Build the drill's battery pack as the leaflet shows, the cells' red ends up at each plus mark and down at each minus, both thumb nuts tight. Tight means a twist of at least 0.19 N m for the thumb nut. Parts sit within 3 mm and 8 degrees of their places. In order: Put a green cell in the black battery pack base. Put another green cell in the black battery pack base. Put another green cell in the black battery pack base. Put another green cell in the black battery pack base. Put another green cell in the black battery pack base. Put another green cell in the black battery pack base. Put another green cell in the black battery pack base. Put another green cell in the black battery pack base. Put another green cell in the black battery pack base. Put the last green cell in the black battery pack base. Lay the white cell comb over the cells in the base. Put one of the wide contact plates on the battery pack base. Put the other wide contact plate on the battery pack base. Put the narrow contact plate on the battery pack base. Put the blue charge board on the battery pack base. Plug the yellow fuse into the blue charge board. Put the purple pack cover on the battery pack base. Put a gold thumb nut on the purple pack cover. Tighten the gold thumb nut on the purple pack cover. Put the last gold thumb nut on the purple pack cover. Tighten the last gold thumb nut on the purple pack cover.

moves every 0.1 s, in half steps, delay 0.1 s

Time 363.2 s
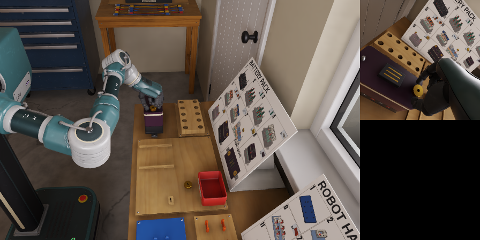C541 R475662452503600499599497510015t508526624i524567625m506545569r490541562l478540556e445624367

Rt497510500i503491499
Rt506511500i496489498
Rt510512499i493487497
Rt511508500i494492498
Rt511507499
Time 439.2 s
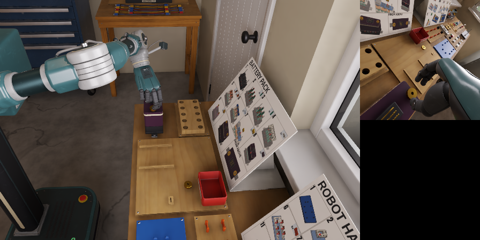C541 R476655451500600500547500412034t514522624i523571625m506572625r490540566l479540559e445587396

R501492496
hold
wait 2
Rt500499501i500502501m500499500
Rt500492502i499510502m499492496
Rt500480502i496522502m499478479
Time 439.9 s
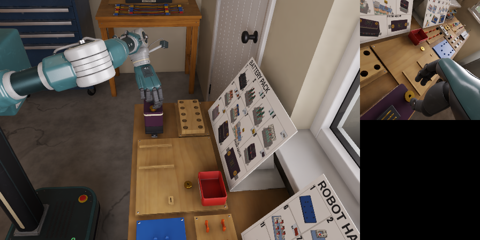C541 R476654450500600500547500412037t514520625i523574626m506570624r490540566l479540559e445585395

Rt501471499i494528499m500473459
Rt501473497i494524496m501481459
Ri495513496
Rm501500488
Rm500500495
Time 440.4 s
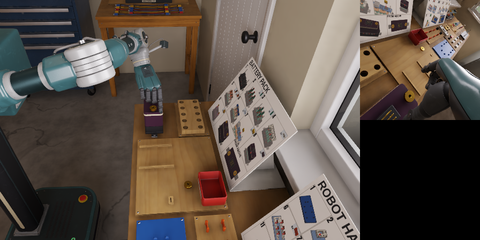C541 R476654450500600500547500412071t515488623i516605624m506543578r490540566l479540559e445585395

Rm500500496
R501500496t500505501i500490501m500500498
R505500485t500511502i500484502
R513500470500502500500t500512501i500484501
R520502456t500513500i500487500
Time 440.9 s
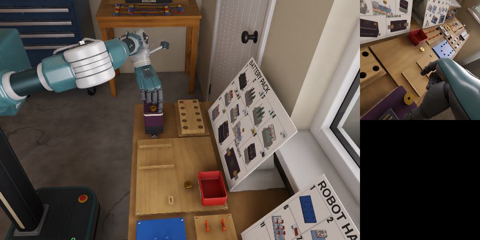C541 R478654447500600500547500412055t515497625i515591625m506543574r490540566l479540559e445585392

R526502444500502500500t500510500i500488500
R529504432500502500500t500511500i500488500
R533504426500504500500t500512500i500488500e498498441
R535504426t500511500i500495500
R535504426500504500500t500510500i500496500
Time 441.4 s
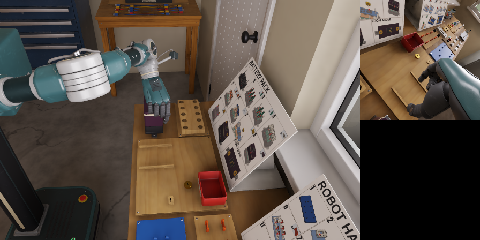C541 R487655428500600500544500410029t515514625i515574625m506543574r490540566l479540559e445585377

R534504424t500499500i500498500
R536504423499502498500t500502499i500492499m500500498r500500498l500500499e491500450
R537504427499504498500t500502500i500499500m500500501r500500501l500499500
R536506430t500504500i500498500m500500501r500500501
R534514430500504500500t500508499i500495499m500500499r500500499l501500499
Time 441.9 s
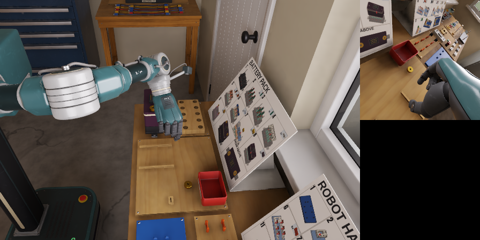C541 R496657409500600500542500409023t515519624i515570625m506543574r490540566l478539559e443586366

R534524430t499500500i500501500m500501500r499500500l501500500
R531534433t500501500r499500500e496518472
R528546441m500500501r500500501l500500501
R524554449
R519560459
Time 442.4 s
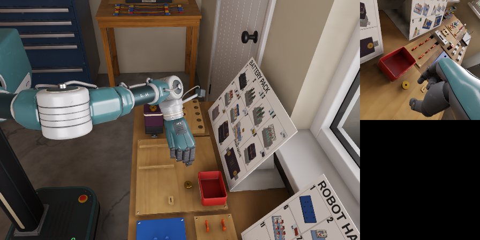C541 R506668390500600501541501409021t515522624i515571625m506544574r490540566l479539559e441593355

R514562467
R508558480
R503546490e505524507
R499532498
R498518501
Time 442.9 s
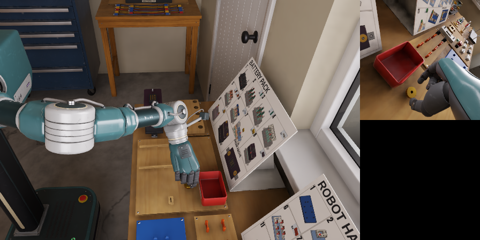C541 R508682384500600500541500409021t515522624i515571625m506544574r490540566l479539559e442600355

R498508501
hold
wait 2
R497500503
R499504503
R499508503
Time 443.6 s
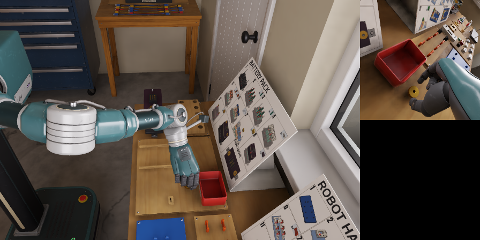C541 R508684385500600500541500409021t515522624i515571625m506544574r490540566l479539559e442601356

R499510503
R499508503
R499506503
R498506501
R496504501
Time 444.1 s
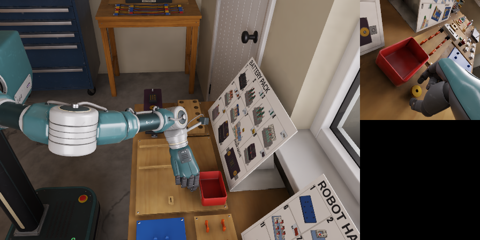C541 R509686385500600500541500409021t515522624i515571625m506544574r490540566l479539559e443603356

R496502501
R498502501
hold
hold
hold
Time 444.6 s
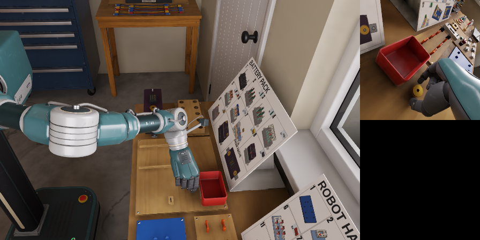C541 R509687385500600500541500409021t515522624i515571625m506544574r490540566l479539559e443603356

Rt500505500i500496500
hold
Rt500505500i500496500
Rt500504500i500496500
Rt500504500i500496500
Rt500504500i500496500
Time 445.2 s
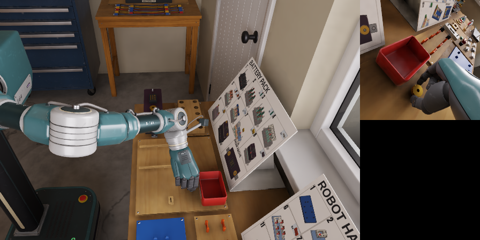C541 R509687385500600500541500409012t515528624i516566625m506543574r490540566l479539559e443603356

Rt499500500i500495500
Rt500503499i500497499
Rt500507498i501493498m500500497r500500497l500500498
Rt501510498l501500497
Rt501510498i501492498m500500497r500500497
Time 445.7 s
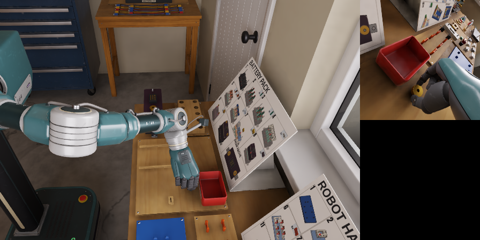C541 R509687385500600500541500409010t515529624i516564625m507544572r490540564l479539558e443603356

Rm500500497r500500497l501501497
Rt501508498m500500497r500500497
Rm500500497l500500498
Rm500500497r500500497l500500498
R499496503
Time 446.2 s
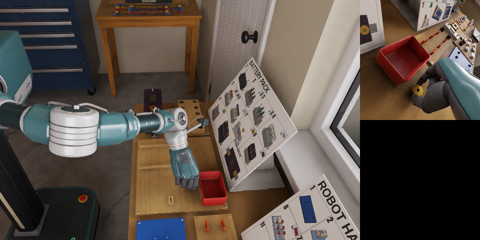C541 R509687385500600500541500409009t515530624i515564625m507544568r490540560l479540554e443603356

R499494503m500500497r500501497l500501498
R499490503
R496486501m500500497l500501498
R496484501m500501498r500501498
R497484503
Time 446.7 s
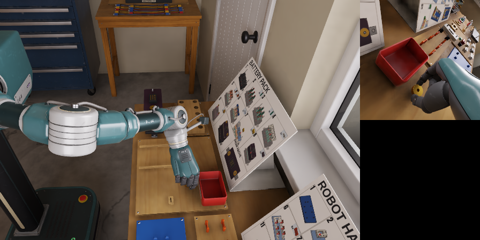C541 R508685385500600500541500409009t515530624i515564625m507544564r490541557l478541551e442602356

R499484503
R498486501r499502499l500501500
R498490501
R498494501
hold
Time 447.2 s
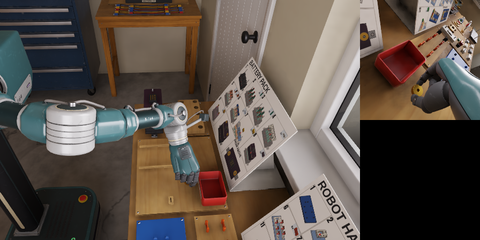C541 R508682385500600500541500409010t515530624i515564625m507545563r490543556l478542551e442601355

hold
R497492503
R496486506500498500500
R495480510500494500500
R495476515500494500500
R493468517500492500500e499480503
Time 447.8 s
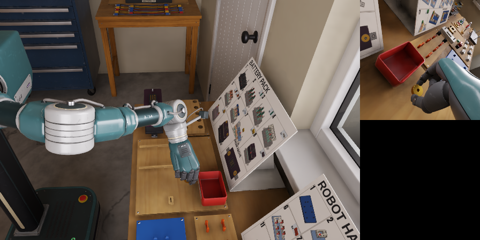C541 R508680386500600500542501409010t515530624i515564625m507545563r490543556l478542551e442599355

R492462520500490500500
R489456523500488500500
R486450526500488500500
R486446533500486500500
R486444539500486500500e495468510
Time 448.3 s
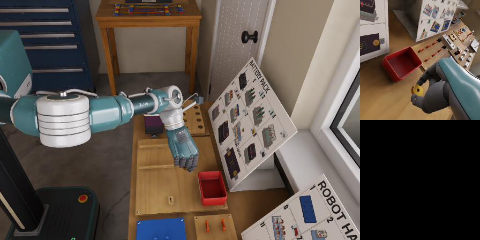C541 R506668392500600501552500414010t515530624i515564625m507545563r490543556l478542551e440591354

R485448546500488500500
R480452552500486500500
R479462554500486500500
R477472555499486498500
R480484545500482500500
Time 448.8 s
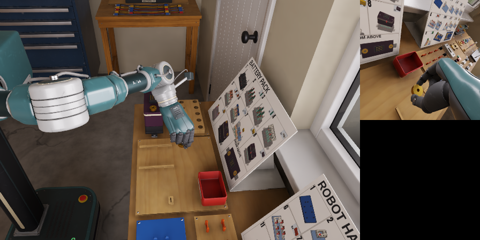C541 R502656403500600501562500421010t515530624i515564625m507545563r490543556l478542551e440585357

R483490536500478500500
R484492533500478500500
R485494535500478500500e500490506
R483496542500476500500
R481498547500476500500
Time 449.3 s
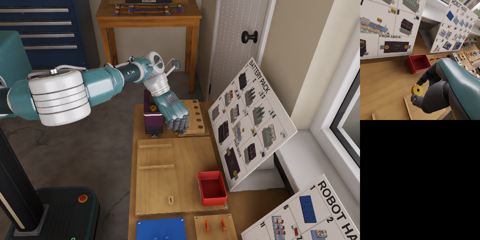C541 R497653415500600500577500436010t515530624i515564625m507545563r490543556l478542551e440582360

R478500552500478500500
R478500557502478499500
R477498561502476499500e505496526
R477498559500476500500
R476496562500478500500
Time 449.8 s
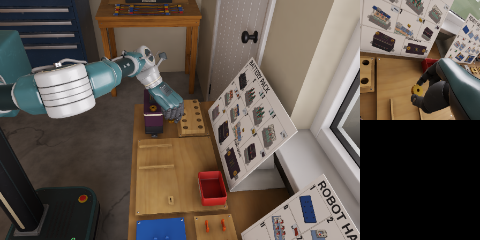C541 R493653428500600501588500453010t515530624i515564625m507545563r490543556l478542551e441582365

R477496561500478500500
R477498561499476498500
R476500562501478497500e505498532
R475500560502478499500
R477498559500476500500
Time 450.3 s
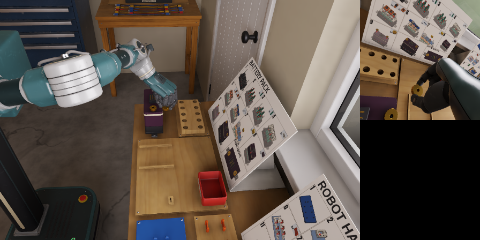C541 R486653446501600501597499475010t515530624i515564625m507545563r490543556l478542551e443582375

R477498559500476500500
R476498562500478500500
R473500561500478500500e503500537
R473498561502478499500
R476498562502476499500
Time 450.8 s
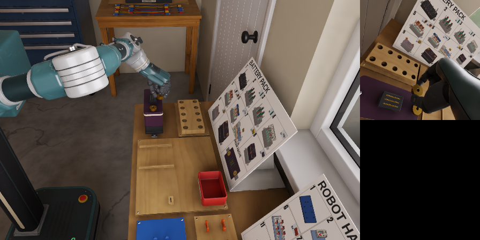C541 R480653462500600501600500496010t515530624i515564625m507545563r490543556l478542551e444582384

R477500561500476500500
R479500554500478500500
R481498547502480499500e499500528
R484500538502484499500
R487502528499490498500
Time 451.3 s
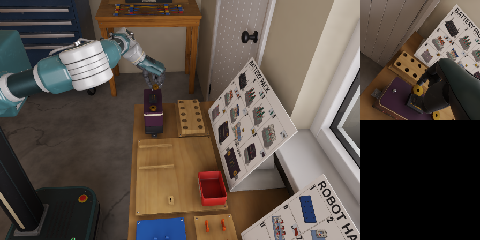C541 R475653477500600501599500517010t515530624i515564625m507545563r490543556l478542551e444583392

R488508526
R488512526500498500500
R488516521
R490518512
R493516505
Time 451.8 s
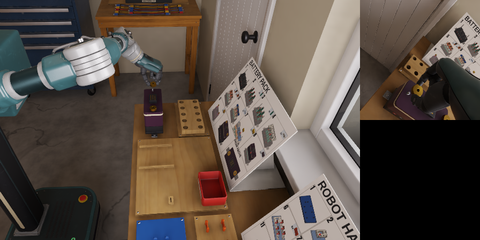C541 R472656483500600501598499521010t515530624i515564625m507545563r490543556l478542551e444586397

R498510501
hold
R498500501
hold
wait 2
R496502501498500501500
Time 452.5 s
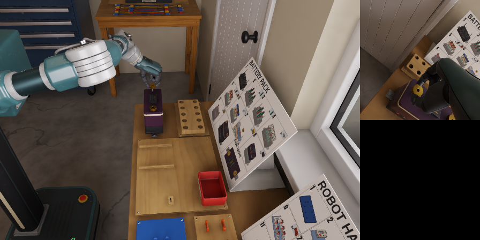C541 R472658484500600501598499520010t515530624i515564625m507545563r490543556l478542551e445586398

R495502504496500501500
R497502503
hold
R497502499
R496502499
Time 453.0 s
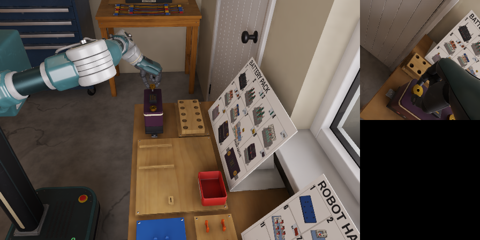C541 R472659484500600499598500520010t515530624i515564625m507545563r490543556l478542551e445587399

R496502501
R498502501
hold
R498502501
R498502501
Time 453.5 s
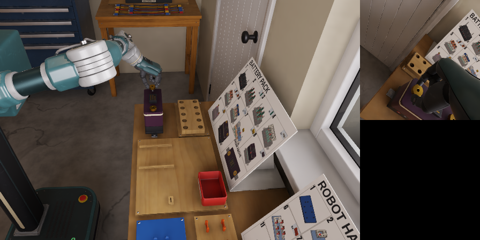C541 R472659484500600500598500520010t515530624i515564625m507545563r490543556l478542551e445587399

R498502501
R498502501
R497502499
R497502499
R498502501t499508498
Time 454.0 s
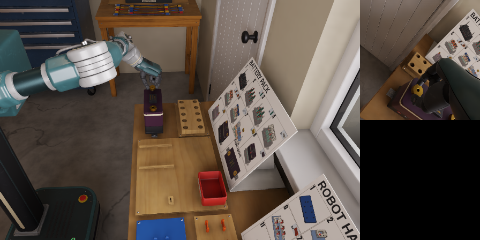C541 R472660484500600500598500520010t515530624i515564625m507545563r490543556l478542551e445588399

R498504501
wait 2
Rt501508498m500500501
Rt500499500i500501500m500500502r500499501l500500501
Rt499495500i500505500m500500503r500499502l500499502
Rt496496500i504504500r500499503
Rt490499500i510501500m500500502l501499502
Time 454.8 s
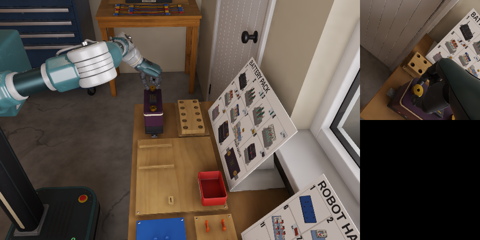C541 R472661484500600499598500520014t515527624i515567625m507545565r490542557l478541552e445588399

Rt486505500i514496500m500500502r500500502l501500502
Rt486507500i512493500
Rt494508500i506492500m500500502r500500501
Rt502509500i499491499r500500501l500500501
Rt508511499i494489498
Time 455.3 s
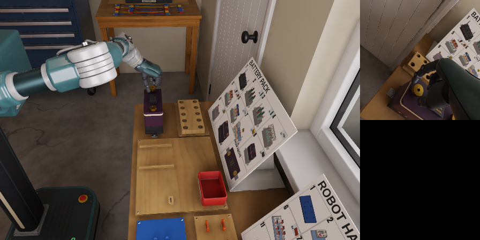C541 R472661484500600500598500520005t499533625i531561626m507545568r490542560l478541554e445588399

Rt509507500m500500501r500500501
Rt508506499i495494498
Rt509505499l500500501
Rt510505498i495495497
Rt511506498i494495497
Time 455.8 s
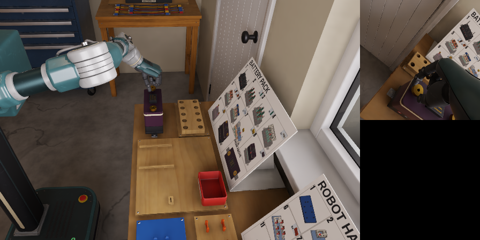C541 R472661484500600500598500521002t503534624i527559626m507545569r490542561l478541556e445588399

Rt511506498i493494497
Rt511508498i493493498
Rt511509497i495492497m500500501
Rt510510497i497491497r500500501
Rt505500500i497500500
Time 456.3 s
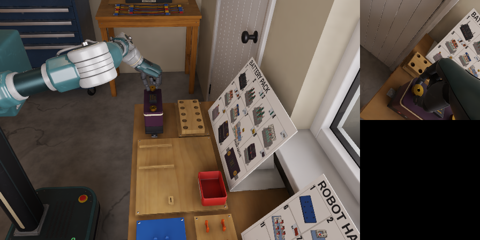C541 R472661484500600500598500521010t512530625i517564626m507544570r490542561l478541556e445588399

Rt503498500i498502500
Rt502496500i499504500
Rt499497499i501503499
Rt493498500i507501500
Rt486503500i512497500
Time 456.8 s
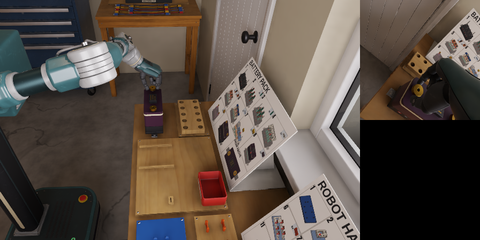C541 R472661484500600500598500520015t515526624i515568625m507545570r490542562l478541556e445588399

Rt484507500i514494500
Rt490509500i510492500
Rt498509499i502492499
Rt506510499i496490498
Rt508510499i494490497
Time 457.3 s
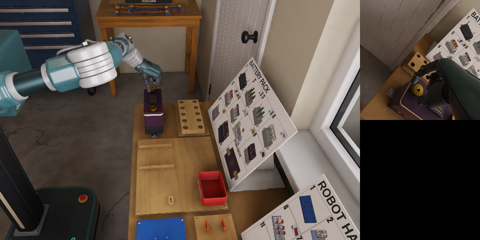C541 R472661484500600500598500520002t500535624i530559625m507545570r490542562l478541556e445588399

Rt509506500i495493498
hold
Rt509506499i495494498
Rt511506498i495494497
Rt512506498i494494497
